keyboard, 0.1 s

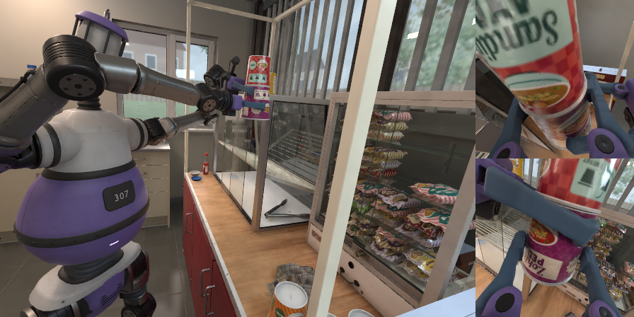R 49 12 845, 72 6 69, 70 0 -72, 93. L 70 -38 863, 82 25 -52, -54 1 -84, 96. Camera 1427, 2 25 97, 100 -8 0

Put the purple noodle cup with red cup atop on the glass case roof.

R> r19 w7 x2 L> a1 r18 w7 x13
